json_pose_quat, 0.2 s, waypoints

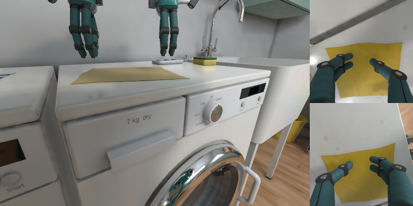R 518 -304 64, -1 0 -100, -90 43 1, 39, tips 0 -29 145, 12 27 146, -12 27 146. L 588 -117 62, 0 0 -100, 90 -44 0, 39, tips 0 28 145, 12 -27 147, -12 -27 147. Camera 170 -50 64, 79 -50 -36, -53 -85 0
{"right": {"position": [0.518, -0.304, 0.064], "rotation": [0.003, 0.534, -0.846, -0.001], "gripper": 0.039, "thumb": [0.000, -0.029, 0.145], "index": [0.012, 0.027, 0.146], "middle": [-0.012, 0.027, 0.146]}, "left": {"position": [0.588, -0.117, 0.062], "rotation": [0.000, 0.848, 0.530, 0.000], "gripper": 0.039, "thumb": [0.000, 0.028, 0.145], "index": [0.012, -0.027, 0.147], "middle": [-0.012, -0.027, 0.147]}}

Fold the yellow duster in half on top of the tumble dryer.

{"right": {"position": [0.530, -0.298, 0.052], "rotation": [0.001, 0.574, -0.819, 0.003], "index": [0.012, 0.028, 0.146], "middle": [-0.012, 0.028, 0.146]}, "left": {"position": [0.592, -0.120, 0.054], "rotation": [0.000, 0.819, 0.574, 0.000], "thumb": [0.000, 0.029, 0.146], "index": [0.012, -0.028, 0.147], "middle": [-0.012, -0.028, 0.147]}}
